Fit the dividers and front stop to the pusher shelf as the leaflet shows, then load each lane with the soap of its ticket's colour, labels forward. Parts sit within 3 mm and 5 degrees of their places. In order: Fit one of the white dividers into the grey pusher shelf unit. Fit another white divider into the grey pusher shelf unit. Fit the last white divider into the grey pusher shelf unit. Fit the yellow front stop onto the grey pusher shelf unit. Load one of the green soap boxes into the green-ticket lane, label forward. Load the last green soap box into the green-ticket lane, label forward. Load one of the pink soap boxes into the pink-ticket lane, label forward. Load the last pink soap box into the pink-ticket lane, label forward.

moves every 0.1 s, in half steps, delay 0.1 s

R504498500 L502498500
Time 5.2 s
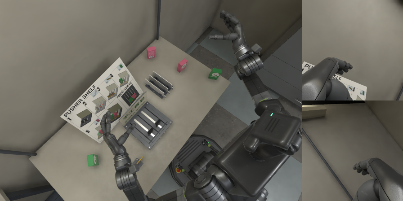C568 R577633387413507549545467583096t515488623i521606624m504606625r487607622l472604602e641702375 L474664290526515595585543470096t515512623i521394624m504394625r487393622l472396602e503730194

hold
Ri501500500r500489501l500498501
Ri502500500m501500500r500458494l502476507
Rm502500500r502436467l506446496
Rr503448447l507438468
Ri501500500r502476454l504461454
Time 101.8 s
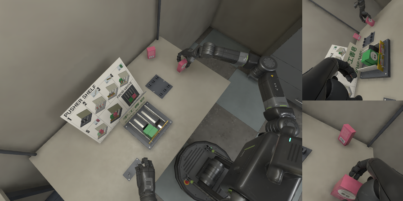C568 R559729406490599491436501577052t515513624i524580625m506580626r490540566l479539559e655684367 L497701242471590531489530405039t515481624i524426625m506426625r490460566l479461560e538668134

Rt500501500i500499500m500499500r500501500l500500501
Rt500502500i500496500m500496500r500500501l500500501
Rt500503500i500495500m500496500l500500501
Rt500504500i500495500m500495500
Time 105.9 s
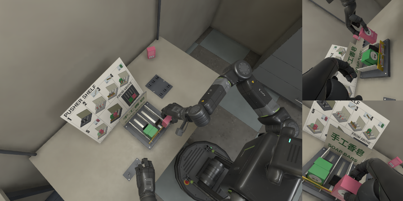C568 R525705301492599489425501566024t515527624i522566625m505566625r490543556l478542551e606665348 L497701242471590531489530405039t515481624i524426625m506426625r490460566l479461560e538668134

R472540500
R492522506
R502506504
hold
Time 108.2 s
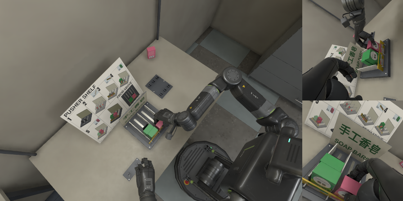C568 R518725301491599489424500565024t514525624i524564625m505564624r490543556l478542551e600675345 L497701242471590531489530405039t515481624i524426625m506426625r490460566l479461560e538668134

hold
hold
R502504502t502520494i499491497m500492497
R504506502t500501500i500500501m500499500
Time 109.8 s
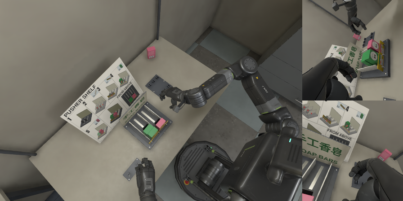C568 R528709329482598489438498578051t515514624i524579625m506579625r490541564l478540558e618670357 L497701242471590531489530405039t515481624i524426625m506426625r490460566l479461560e538668134

R545498614498522508500r500500502l501500501e576512532
R543498614498522508500e570514526
R543498614498522508500e570514522
R545498612496522508500l500499501e566514518
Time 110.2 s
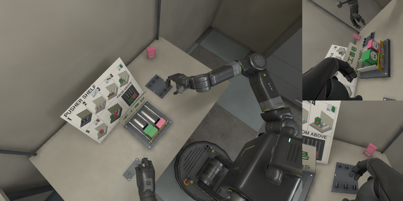C568 R536709351475596490450497587050t515514624i524579625m506579625r490541566l479540559e633673363 L497701242471590531489530405039t515481624i524426625m506426625r490460566l479461560e538668134

R545500614496522508500r500499500e562512514
R545500616496522508500
R543498614498522510500
R545498614498522510500
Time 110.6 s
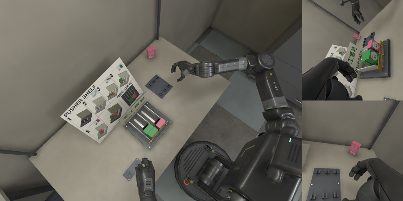C568 R543709373469595491463497593050t515514624i524579625m506579625r490540566l479539560e645675366 L497701242471590531489530405039t515481624i524426625m506426625r490460566l479461560e538668134

R545498616498522508500
R545498614498522508500e538504502
R543500612498522508500
R543498612498522510500
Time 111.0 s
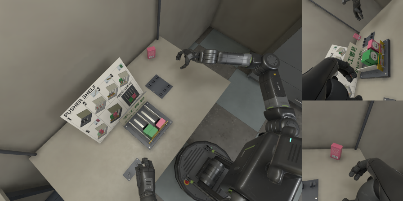C568 R551709394463593494477497597050t515514624i524579625m506579625r490540566l478539560e653678367 L497701242471590531489530405039t515481624i524426625m506426625r490460566l479461560e538668134

R545500612496522508500
R545498614496522508500
R543498612498522508500
R540498610498522508500e498502498
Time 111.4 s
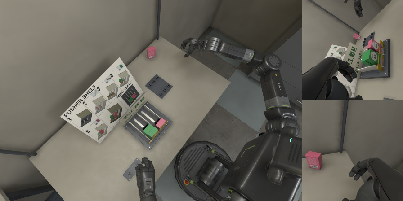C568 R559709416457590497491499600050t515514624i524579625m506579625r490540566l478539560e656679367 L497701242471590531489530405039t515481624i524426625m506426625r490460566l479461560e538668134

R534500592498518508500
R528496572500514506500
R516498540500508504500
hold
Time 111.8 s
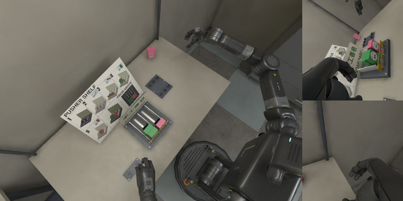C568 R564709433453588501502500600050t515514624i524579625m506579625r490540566l478539560e654680367 L497701242471590531489530405039t515481624i524426625m506426625r490460566l479461560e538668134

L502498498
R502496498
hold
hold
hold
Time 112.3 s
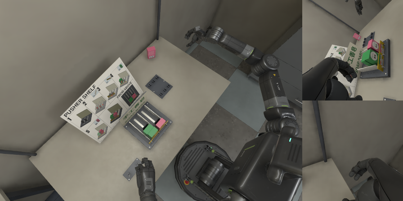C568 R565709434453588501502500600050t515514624i524579625m506579625r490540566l478539560e654680367 L497701242471590531489530405039t515481624i524426625m506426625r490460566l479461560e538668134

hold
R500498496
hold
R502498498
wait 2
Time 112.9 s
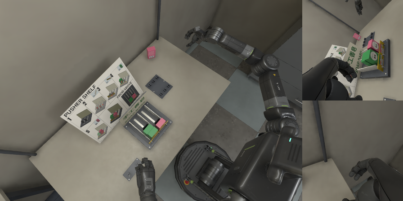C568 R565709433453588501502500600050t515514624i524579625m506579625r490540566l478539560e654680367 L497701242471590531489530405039t515481624i524426625m506426625r490460566l479461560e538668134

B501497504
B504489516
B509478534
B514467551
